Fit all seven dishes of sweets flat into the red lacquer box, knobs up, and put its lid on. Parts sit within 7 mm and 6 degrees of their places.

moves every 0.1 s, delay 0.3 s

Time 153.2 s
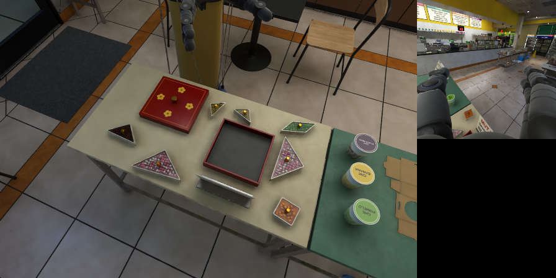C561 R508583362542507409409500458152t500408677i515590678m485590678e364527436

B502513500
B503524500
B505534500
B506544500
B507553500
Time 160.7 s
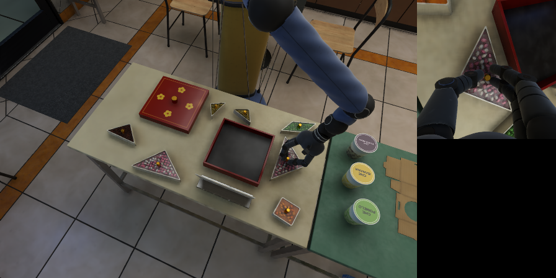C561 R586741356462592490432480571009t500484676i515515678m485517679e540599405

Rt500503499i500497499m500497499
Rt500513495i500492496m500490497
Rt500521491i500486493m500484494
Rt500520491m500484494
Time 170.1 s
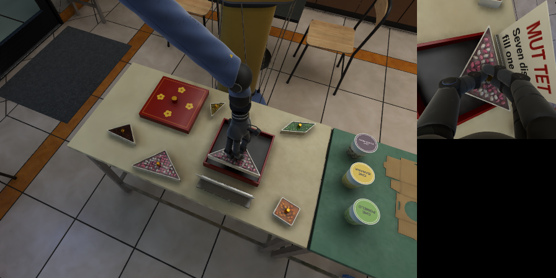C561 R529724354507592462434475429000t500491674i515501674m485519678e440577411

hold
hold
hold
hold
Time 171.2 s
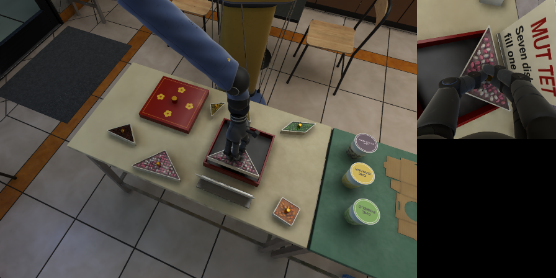C561 R529727354507592462435476428000t500491674i515501674m485519678e440579411

R501508500
R501507502
R501506502
R501508500
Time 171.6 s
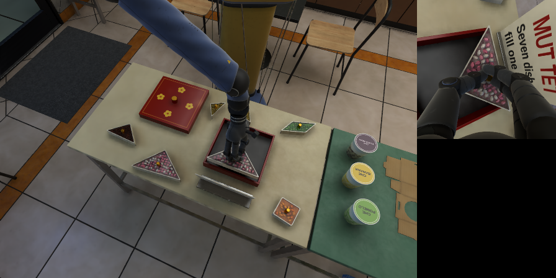C561 R528729354506592460435474429000t500491674i515501674m485519678e441581410

R500510499
R499510499
R499510499
R500509500
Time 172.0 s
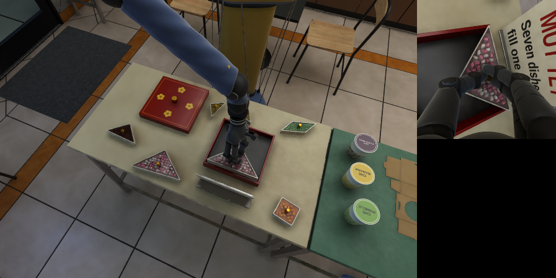C561 R529734354506592460435474429000t500491674i515501674m485519678e442584410

R501505501
R501501501
hold
Rt500517492m500477491
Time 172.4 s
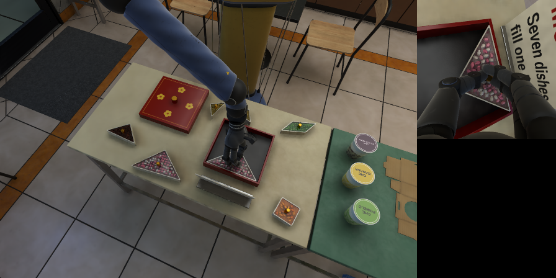C561 R528739353506592460435474429000t500491674i515501674m485519678e442588410

hold
R501500500t500513494i500493497m500482493
Rt500504498i500498499m500494498
Rt500499500i500501500m500501500
Rt500498500i500502500m500502500
R501499501t500497500i500503500m500503500
R501496501t500495500i500504500m500504500
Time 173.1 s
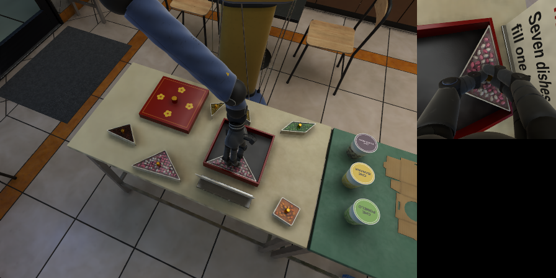C561 R528740353506592460435473429000t500491675i515502675m485520679e443588410

R501490501t500485501i500515501m500510499
R501482501t500485502i500518503m500507500
R500476501t500490502i500515503m500502500
R497475504500501500500i500509502m500496500
R491477507500503500500
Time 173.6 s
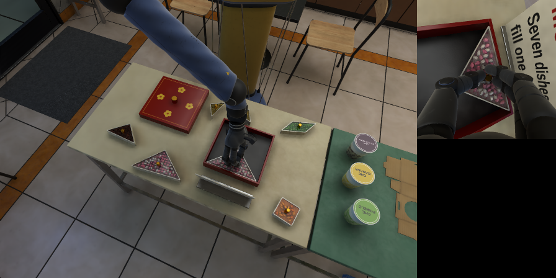C561 R528738353506592460435473429010t500484675i515508675m485525679e442587410

R481484512500506500500
R470491517500508500500e477493512
R461496521500510499500i500501500
R458498523499511499500
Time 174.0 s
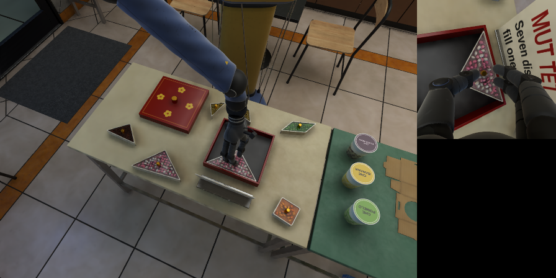C561 R526728354506591460433473430028t500474677i515523678m485526678e438580412

R455500525500512499500e458512524
R455499524500512500500e456518529
R455499522500512500500
R454499521499513500500
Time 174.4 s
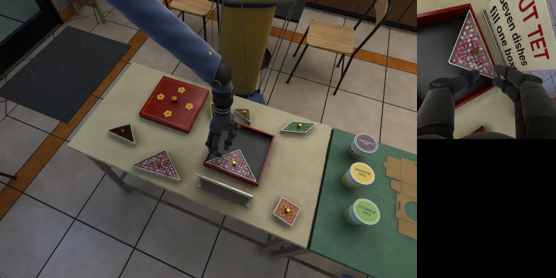C561 R510726362501591459424474441028t500474677i515524678m485525678e425578419

R455499519499512500500e463510531
R455500519500512500500e462517536
R453499517500512499500
R453499517499512499500
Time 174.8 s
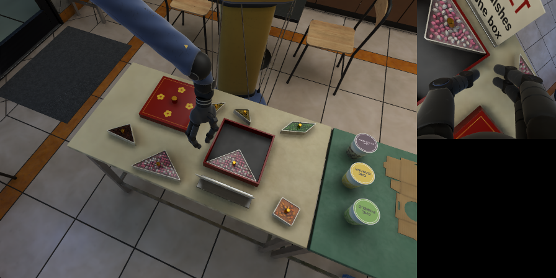C561 R489726372494591458414475456028t500474677i515524678m485525678e408583431

R452498516499512500500
R453498516499512500500
R452498515499512500500e471509541
R451498514500512500500e473510541
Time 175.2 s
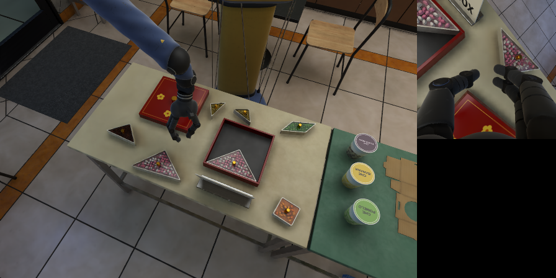C561 R468727379489591459407476473028t500474677i515524678m485525678e392587447

R449498513500513500500
R450498512499512500500
R451499511499512500500
R451500510499512500500
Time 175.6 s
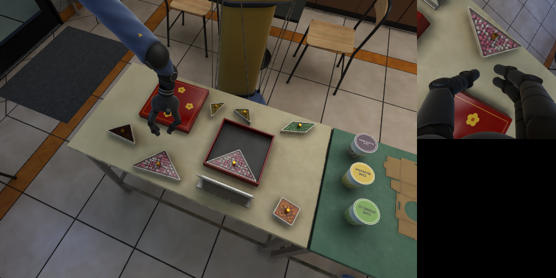C561 R446726386482591461403477490028t500474677i515524678m485525678e379589464

R450499509499512500500e488497529
R450499508499512500500
R453502507499511501500
R458507506499510501500
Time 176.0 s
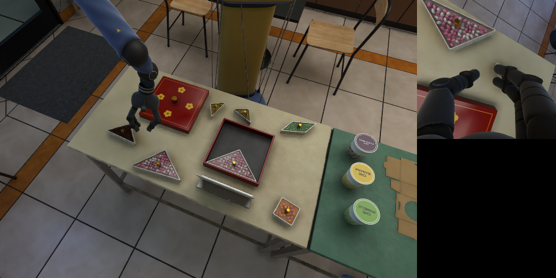C561 R423727390476590464403478508028t500474677i515524678m485525678e371590479

R471511504499507500500
R484514503500504500500
R495511501
R500507501
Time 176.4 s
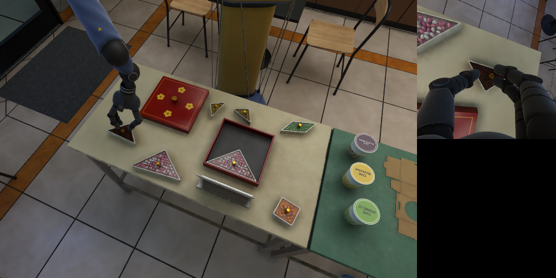C561 R402728393470590468406478525028t500474677i515524678m485525678e367589489

R501502502
hold
R501498501
hold
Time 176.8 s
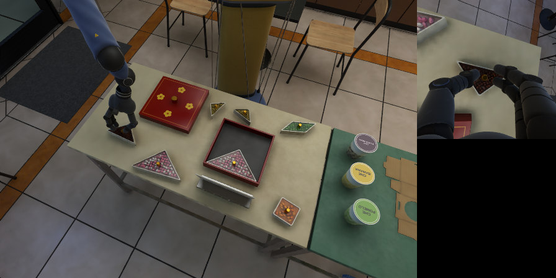C561 R398734393469590469407478528028t500474677i515524678m485525678e367591489

hold
hold
R501507501t500505500i500496500m500495500
R501514501499501501500
R501515501t500505500i500496500m500495500
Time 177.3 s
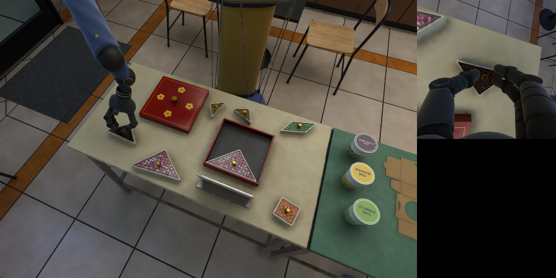C561 R398734393469590469407478528028t500474677i515524678m485525678e367591489

R501512501500500500500t500505500i500496500m500495500
R501506501t500505500i500496500m500495500
R501503502t500504500i500496500m500499499e501499496
Rt500504500i500496500m500499499e502499495
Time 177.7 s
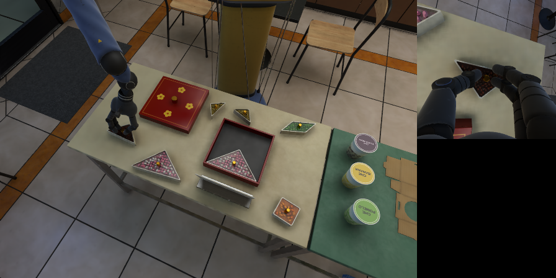C561 R398740393468590469407477529020t500479677i515521678m485520678e368594487

Rt500503501i500496500
Rt500502501i500496500m500499500
Rt500497501i500496500
Ri500495500
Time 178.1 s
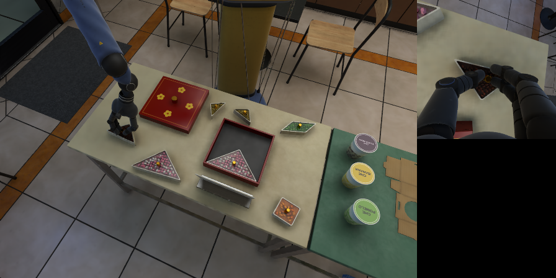C561 R398741393469590468407478529010t500486675i515516678m485520678e368593486

Ri500495500
Ri500495500
Rt500502500i500498499m500495499
Rt500510496i500493496m500489496
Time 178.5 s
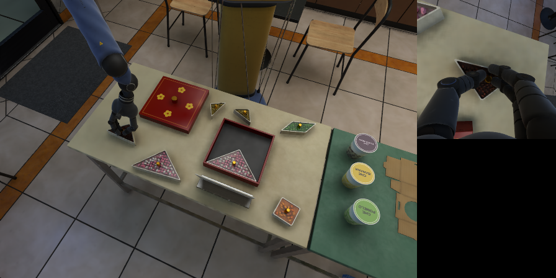C561 R398741393469590468407478529006t500488675i515512678m485521679e368593486

Rt500518491i500487493m500482493
Rt500519490i500487493m500481492
R500498502t500519490i500490495m500481492
R501495502t500518491m500481493
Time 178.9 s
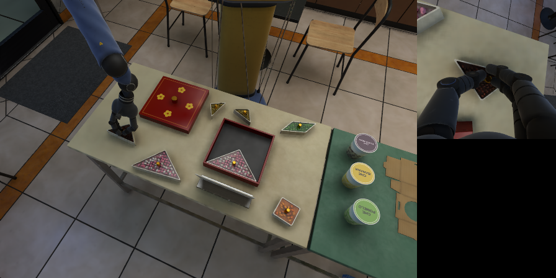C561 R398741393469590468407478529002t500489675i515506677m485520678e369593486

R501491502500500501500
R501485501501500502500t500515492i500493497m500482493
R502480500502500502500t500510496i500497499m500486495
R502479500502500502500t500506498i500500501m500489497
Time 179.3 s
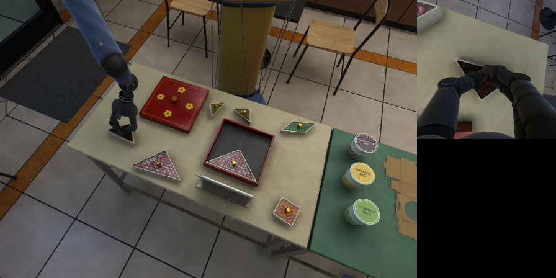C561 R398741393469590469407477528000t500491674i515501674m485519678e368593486

R502480501
R502483501501501501500t500510496i500498499m500487496
R502488501t500512494i500495497m500486494
R501494501501500501500t500515493i500494497m500484494
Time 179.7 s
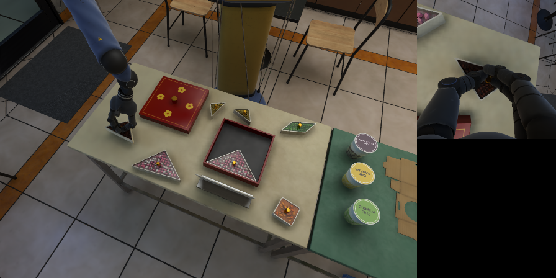C561 R398735393466589470407474528000t500490675i515502675m485519678e368591486

R501497501t500516492i500492496m500482493
Rt500518490i500491495m500480491
hold
R502497501t500519490i500491495m500479491
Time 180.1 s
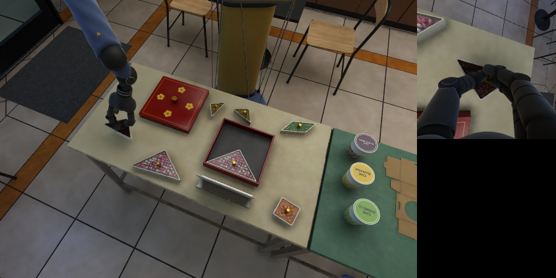C561 R398730393466589472408473528000t500490675i515502675m485519678e368590486

R505494501t500518491
R509489501500498500500i500491496
R521484502500496500500
R534481502500494500500
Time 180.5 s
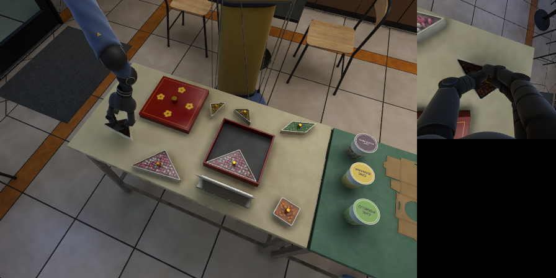C561 R398730393465589472408473528000t500491674i515501674m485519678e368590486

R545483501500491501500e505495484
R552487501500490501500e508497478
R554492501501490500500e512500475
R555497502501490500500e513503473
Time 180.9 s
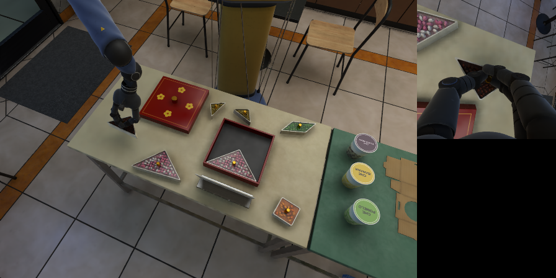C561 R407725394467589470406473522000t500491674i515501674m485519678e368588485

R554499503500489500500e513502473
R554499503500489499500
R554499503501489499500
R555497502501490500500
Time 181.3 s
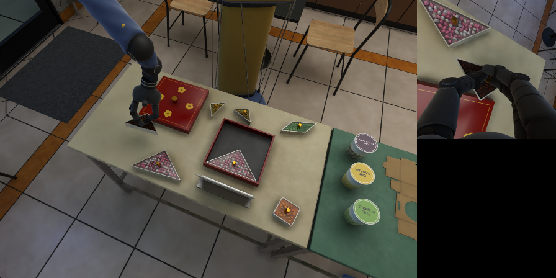C561 R429721394471589465404472508000t500491674i515501674m485519678e374588474

R555498502500490500500e522504467
R555498501500489500500e523502467
R554498502500489500500e524504469
R554499502500489500500e526507470
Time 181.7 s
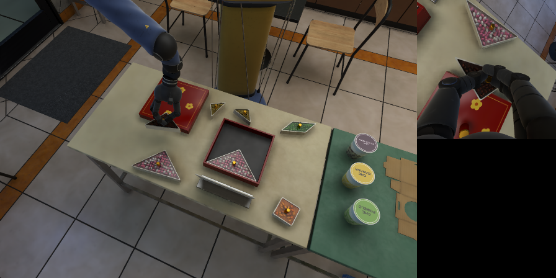C561 R453722395478590462404473492000t500491674i515501674m485519678e382589459

R555499502500489499500e528505471
R555498503501489499500
R553498503501490500500
R553499503500490500500
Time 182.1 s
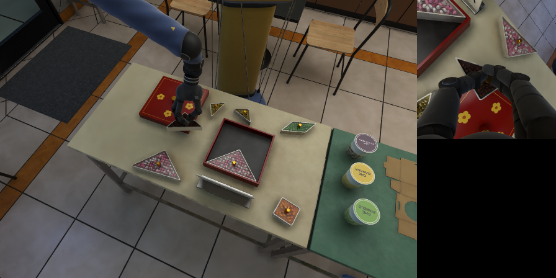C561 R476722395484589458407473476000t500491674i515501674m485519678e395591444

R554499503500489499500e533505475
R554498503500489499500e534503476
R549500502500490500500e532506479
R543503502500492500500e527511484
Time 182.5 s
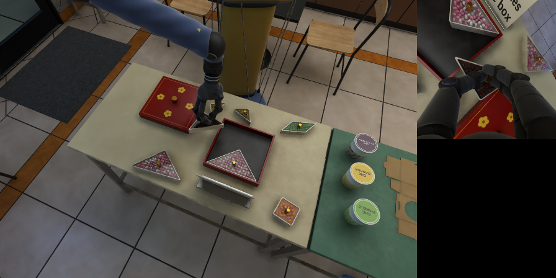C561 R500722396491590457412473461000t500491674i515501674m485519678e411593429

R531508502500494500500e519512490
R519510502500496499500e508511497
R508508502e500509502
R502505502e496506504
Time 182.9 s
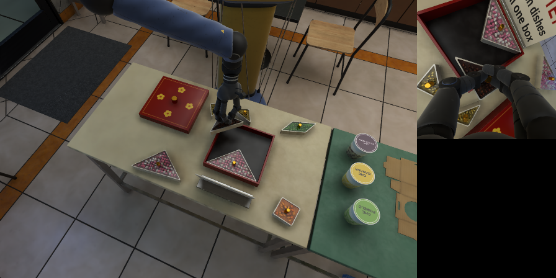C561 R521723396498590456418473449000t500491674i515501674m485519678e427596418

R501501501500500500500e497504504
R501499501
hold
hold
